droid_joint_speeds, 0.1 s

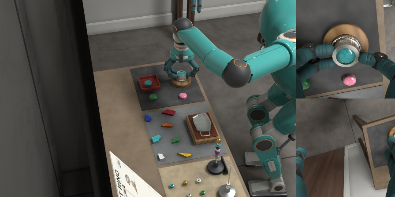R joints 140 44 -59 86 115 -115 -7, 439 -16 242, 0 0 -100, 0 100 0, 126, tips 0 -75 146, 12 74 147, -12 74 147. L joints 116 77 -73 109 -78 92 -125, 493 218 32, -1 0 -100, -100 9 1, 33, tips 0 26 129, 12 -24 130, -12 -23 130. Torso joints 351. Camera 535 1715 1305, 4 -73 -68, -100 -4 -2

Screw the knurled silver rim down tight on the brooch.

[0.00, 0.00, 0.00, 0.00, 0.00, 0.00, 0.00, 0.00, 0.000, 0.000, 0.000, 0.000, 0.000, 0.000, 0.000, 0.000, 0.000, 0.00, 0.00, 0.00, 0.01, -0.01, 0.00, -0.03, 0.86, 0.000, 0.065, 0.030, 0.000, -0.055, 0.020, 0.000, -0.050, 0.025, 0.000]
